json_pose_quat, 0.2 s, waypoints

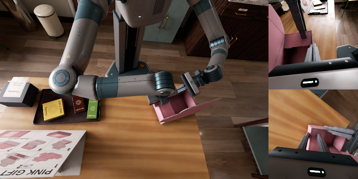R 564 -116 874, 3 26 -97, 10 96 26, 38. L 535 -43 851, -9 -78 -61, -99 11 0, 3. Base. Camera 684 -393 1482, -36 26 -90, 40 91 11
{"right": {"position": [0.564, -0.116, 0.874], "rotation": [0.009, 0.050, 0.990, 0.132], "gripper": 0.038}, "left": {"position": [0.535, -0.043, 0.851], "rotation": [0.328, 0.601, -0.668, 0.292], "gripper": 0.003}, "base": [0.000, 0.000, 0.000]}

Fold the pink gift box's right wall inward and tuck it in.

{"right": {"position": [0.563, -0.114, 0.847], "rotation": [0.003, 0.050, 0.997, 0.058]}, "left": {"position": [0.534, -0.045, 0.848], "rotation": [0.328, 0.600, -0.669, 0.290], "gripper": 0.001}, "base": [0.000, 0.001, 0.000]}
